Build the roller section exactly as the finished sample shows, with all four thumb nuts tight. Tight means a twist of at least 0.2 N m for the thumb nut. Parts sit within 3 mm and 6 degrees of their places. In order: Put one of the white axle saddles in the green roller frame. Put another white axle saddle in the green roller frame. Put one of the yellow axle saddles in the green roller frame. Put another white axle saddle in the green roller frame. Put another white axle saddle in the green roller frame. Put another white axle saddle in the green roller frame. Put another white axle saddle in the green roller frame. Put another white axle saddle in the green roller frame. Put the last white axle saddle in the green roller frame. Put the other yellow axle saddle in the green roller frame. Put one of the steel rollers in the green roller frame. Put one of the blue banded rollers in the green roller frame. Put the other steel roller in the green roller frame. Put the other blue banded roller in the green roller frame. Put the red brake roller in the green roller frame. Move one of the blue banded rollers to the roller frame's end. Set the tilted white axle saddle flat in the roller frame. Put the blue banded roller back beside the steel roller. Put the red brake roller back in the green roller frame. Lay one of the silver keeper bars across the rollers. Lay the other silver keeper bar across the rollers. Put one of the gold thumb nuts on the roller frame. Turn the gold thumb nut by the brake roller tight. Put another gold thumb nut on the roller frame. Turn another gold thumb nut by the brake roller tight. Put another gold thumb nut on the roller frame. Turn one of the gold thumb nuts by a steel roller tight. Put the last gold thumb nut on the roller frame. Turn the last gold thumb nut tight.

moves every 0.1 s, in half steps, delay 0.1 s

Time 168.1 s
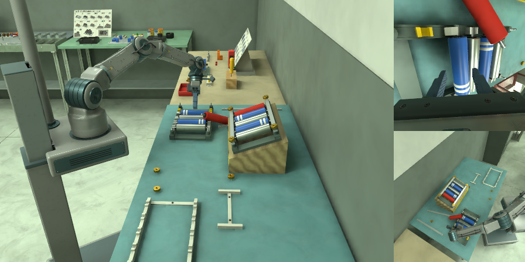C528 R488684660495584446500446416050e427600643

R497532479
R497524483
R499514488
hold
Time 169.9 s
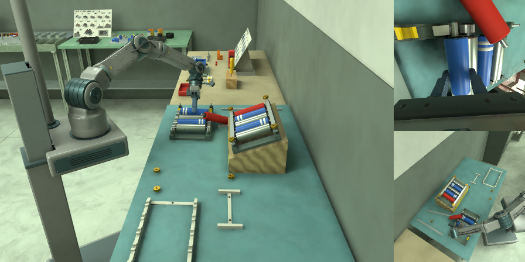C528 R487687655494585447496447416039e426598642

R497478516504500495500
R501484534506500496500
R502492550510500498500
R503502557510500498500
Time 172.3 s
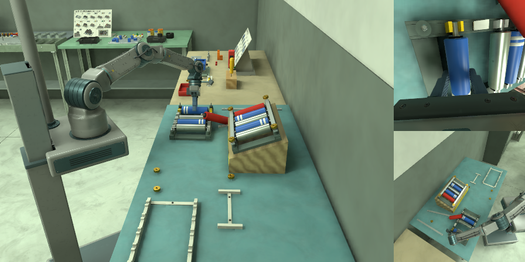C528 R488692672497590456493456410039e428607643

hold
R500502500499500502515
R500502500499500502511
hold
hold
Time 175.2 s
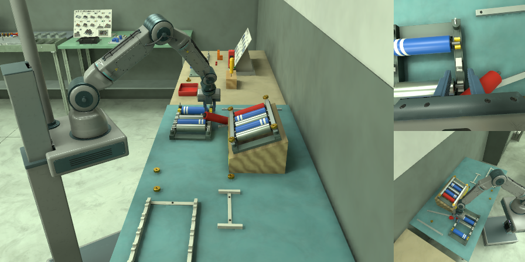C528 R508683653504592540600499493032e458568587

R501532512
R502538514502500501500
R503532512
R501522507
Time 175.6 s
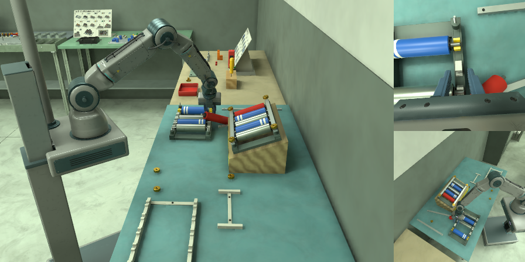C528 R508689655503591541600500493032e461572589

R500514504
R499508502
hold
hold
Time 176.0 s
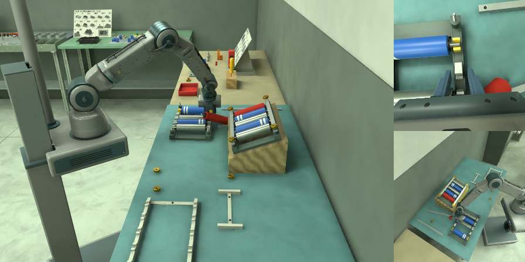C528 R508692656503591541600500493032e462575590

R500498500500502500476
hold
R500500500500500500500
hold
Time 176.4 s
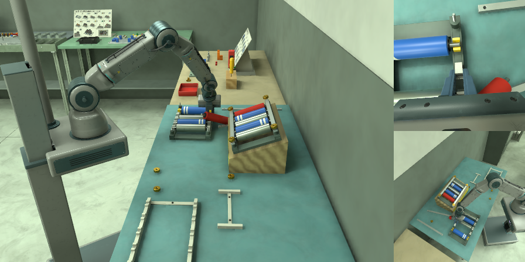C528 R508692656503591541600500493013e462575590

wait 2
R500492500
R500486500497500501500
R502480501488500501500
R501480503477500502500
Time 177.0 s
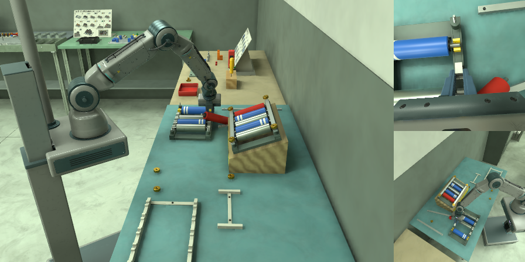C528 R508690656503592539600500493013e461574590

R502484505466500501500
R499488506456500503500
R498492504449500504500
R499496502445500502500
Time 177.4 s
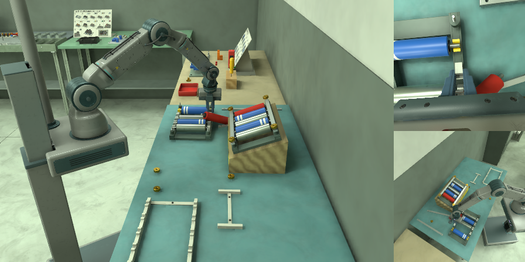C528 R508687657500599514600501493013e453574605

R500500500444500501500
R500502500445500502500
R500504500447500503500
R500506500449500504500
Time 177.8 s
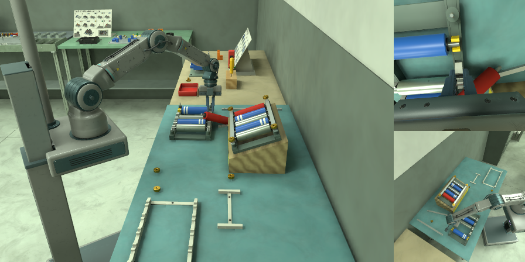C528 R509686657498597475600500493013e448587622

R499510502458500504500
R500510500468500502500
R499506497
hold
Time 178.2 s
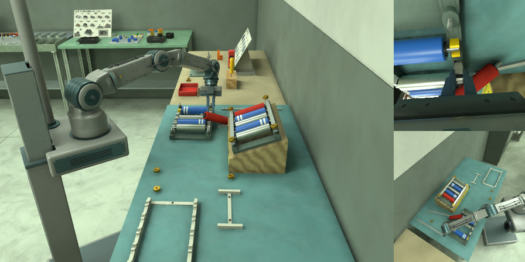C528 R509688657496586450600500493013e448611630

hold
hold
R498504499
R496508498498500499500
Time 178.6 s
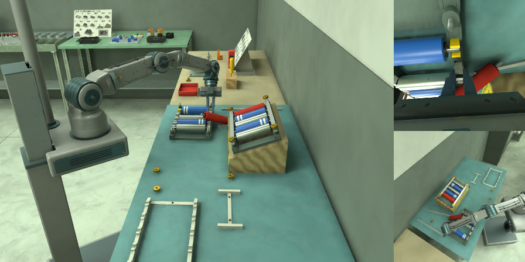C528 R509688657496586449600500493013e448613630

R496510498
R498510499
R501506498
R502508496
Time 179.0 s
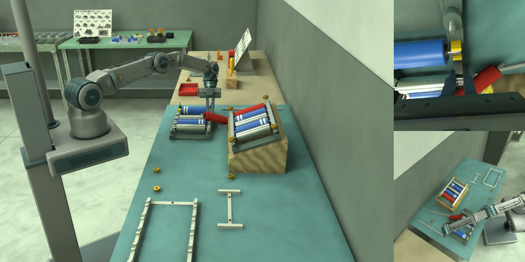C528 R508690657497586448600499493013e448613631

R502510496
R501512498
R499508497
hold
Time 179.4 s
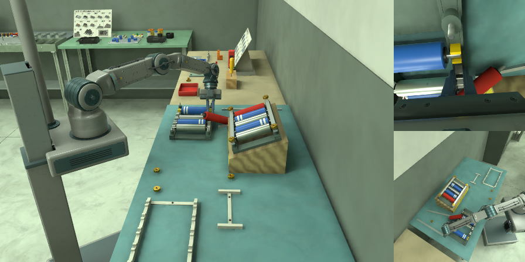C528 R508691657496586449600500493013e448615630

hold
R499504497499500502514
R499504497499500502512
R500502500
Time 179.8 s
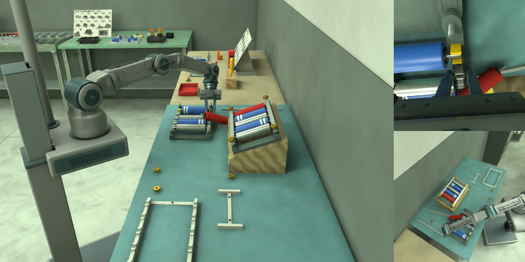C528 R508692656496585448600500493027e448615630

hold
R499494502
R499472502503504499500
R495448502504512495500
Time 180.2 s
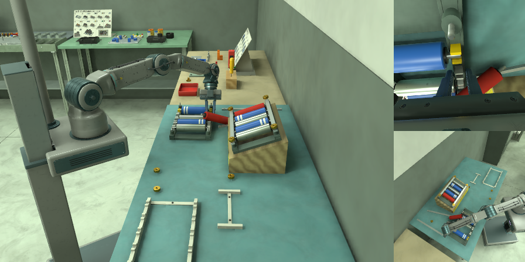C528 R508691657496586448600500492025e448615630

R486444511510530489500
R479454521514550480527
R473470527514560476500
R470482530512560475500
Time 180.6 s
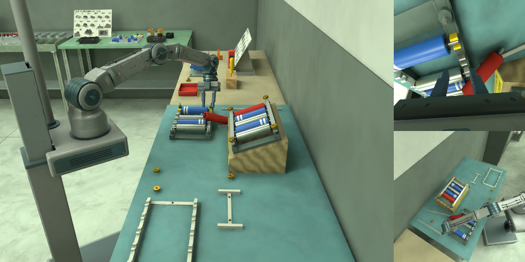C528 R505681660493590457594491466052e447603630

R469492532510560474500
R471496532507562472500
R470496530502562472500
R469496532499560470500
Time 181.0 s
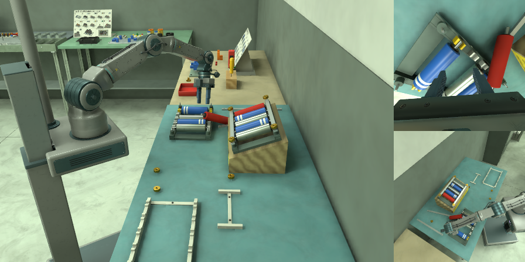C528 R498679666494594466566478428052e441594632

R469500532494560471500
R470502530491560473500e465522530
R473510524487558476500e471538528
R474518521486552478500
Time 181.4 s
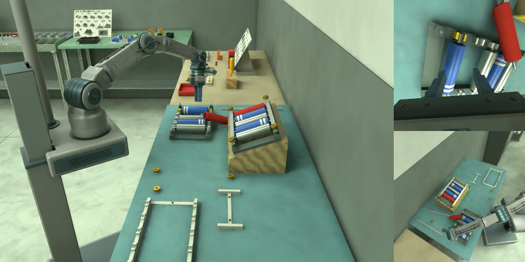C528 R492679673498593463523464409052e433595637

R480526513490540484500
R487528505494528490500
R496518500495514496500
hold
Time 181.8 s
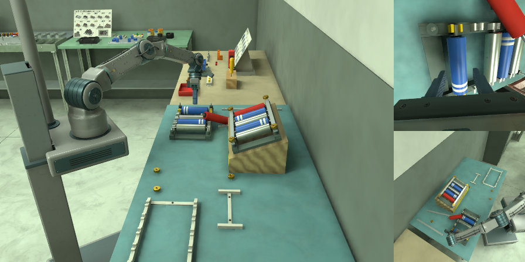C528 R488684675497590457494457410052e431603641

hold
R498500499
hold
R500502500
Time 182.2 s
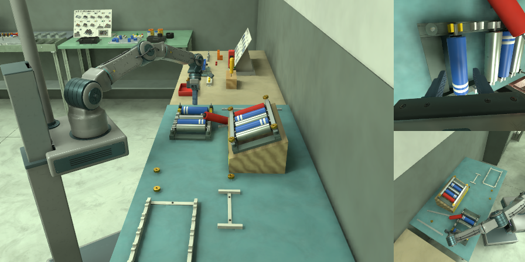C528 R488684675497590457493457410052e431605641

R501514494
R500528487
R499534484
R498530486
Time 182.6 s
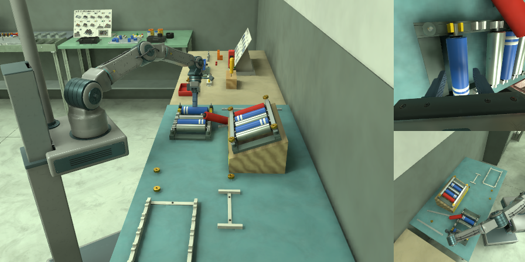C528 R488688674497590457494456410052e431605641

R498522490
R499512493
hold
R501502498
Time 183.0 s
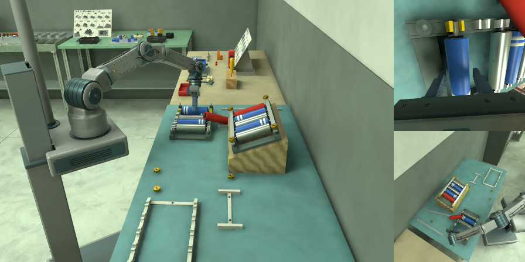C528 R488692672497590457494457410052e431605642

hold
R501502498500500500478
hold
hold
hold
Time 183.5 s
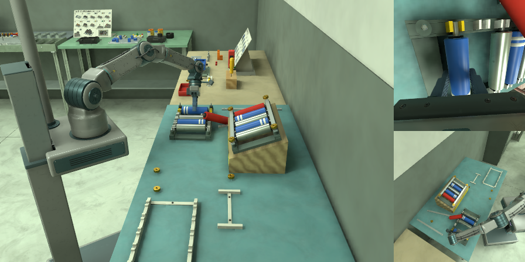C528 R488693672497590457494457410039e431605642

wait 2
R500496500
R500490500
R498478499
R497472496
R499472488
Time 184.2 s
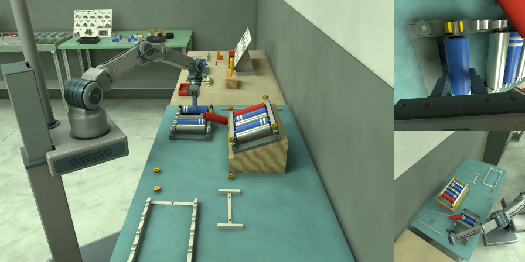C528 R488691672497590457494457410039e430604642

R499474479
R496480467
R495488460
R496496458
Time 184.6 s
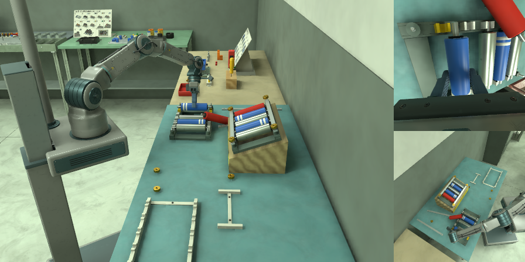C528 R487686667497590457494457410039e428596641

R496502462
R497508474
R500508487
R501506494
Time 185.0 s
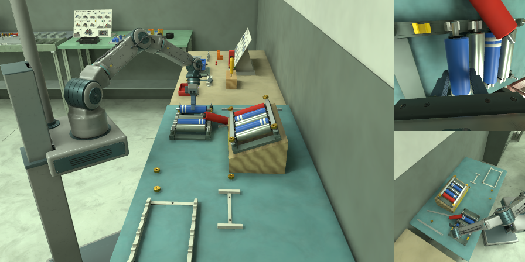C528 R486686660497590457494457410039e427590639

hold
hold
hold
R501506498
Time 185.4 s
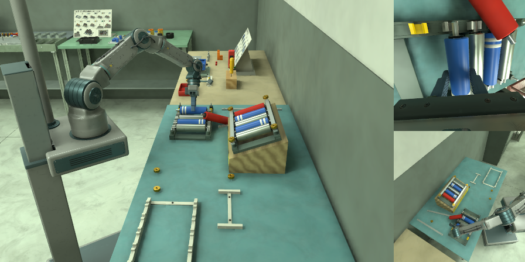C528 R486687659497590457494457410039e427590639

R502512496
R502516496
R500514500
R500512500
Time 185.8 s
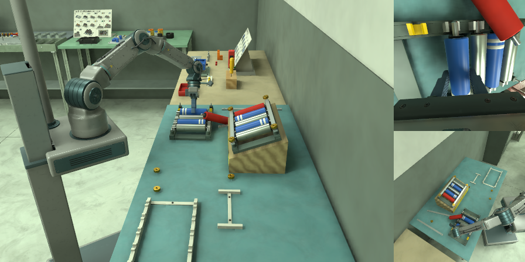C528 R487690658497590457494457410039e427591640

R500510500
R500506500
R500504500
R501504498
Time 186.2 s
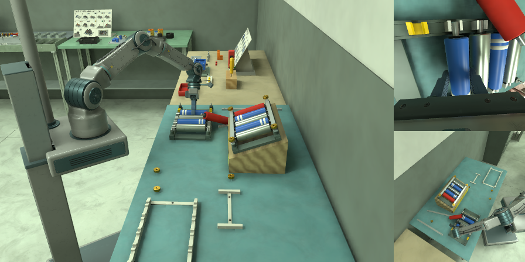C528 R487691659497590457494457410039e428593640

R503506499
hold
R500502500
hold
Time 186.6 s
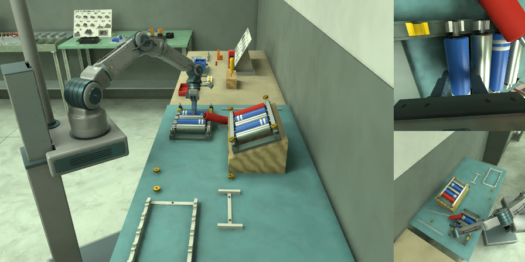C528 R487693659497590457494457410039e428594640

hold
R500500500500502500514
R500500500500502500508
hold
hold
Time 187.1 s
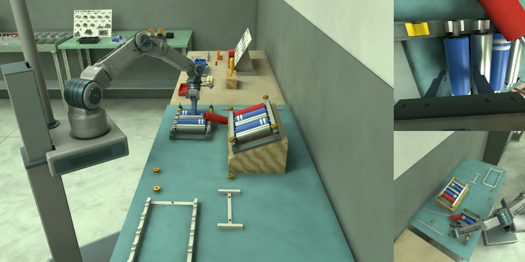C528 R487693659496590457493457410053e428594640

hold
hold
hold
hold
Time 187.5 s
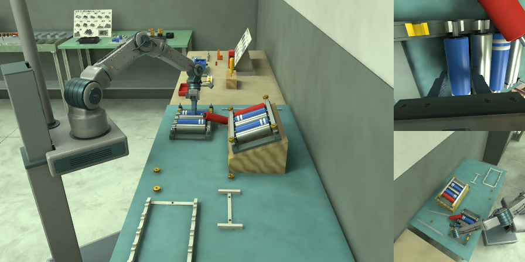C528 R487693659496590457493457410047e428594640

R500488504
R500468513
R510450512504496502500
R524444496511490510500
